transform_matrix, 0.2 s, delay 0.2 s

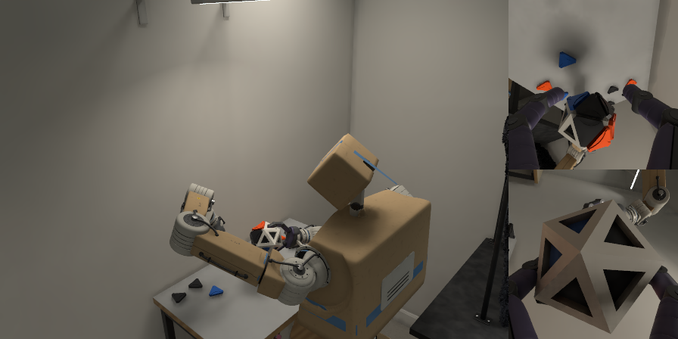R 411 -22 190, 29 92 27, -19 -22 96, 87, tips 0 -52 145, 0 52 146. L 465 121 219, 5 -53 -85, 93 -28 23, 65, tips 0 41 146, 0 -40 146. Base. Camera -529 935 1020, 67 -64 -38, -71 -70 -5
right matrix: -0.938 -0.189 0.290 0.411 0.328 -0.222 0.918 -0.022 -0.109 0.957 0.270 0.190; gripper: 0.087; thumb: 0.000 -0.052 0.145; index: 0.000 0.052 0.146
left matrix: 0.363 0.931 0.052 0.465 0.799 -0.282 -0.531 0.121 -0.479 0.234 -0.846 0.219; gripper: 0.065; thumb: 0.000 0.041 0.146; index: 0.000 -0.040 0.146
base: 0.000 0.000 0.000

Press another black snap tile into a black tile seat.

right matrix: -0.928 0.013 0.373 0.420 0.372 -0.029 0.928 -0.009 0.023 0.999 0.022 0.184; gripper: 0.072; thumb: 0.000 -0.025 0.144; index: 0.000 0.001 0.135
left matrix: 0.475 0.868 0.145 0.503 0.859 -0.421 -0.292 0.176 -0.192 0.263 -0.945 0.180; gripper: 0.066; thumb: 0.000 0.042 0.146; index: 0.000 -0.041 0.146
